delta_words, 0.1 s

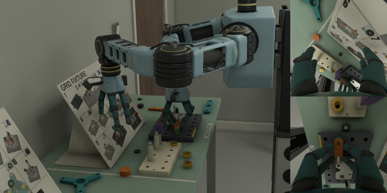R 93 537 1388, 1 100 0, -97 0 24, 18, tips 19 -17 130, 19 17 130, -19 17 130, -19 -17 130. L -117 446 1228, 0 100 0, -45 0 89, 112, tips 19 66 131, 19 -66 131, -19 -66 131, -19 66 131. Base. Camera 596, -1 30 95, 100 5 0

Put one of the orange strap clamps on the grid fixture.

R up 3 open 6t500496500i500504500m500504500r500496500 L right 0t500500500i500500500m500500500r500500500 B500500500
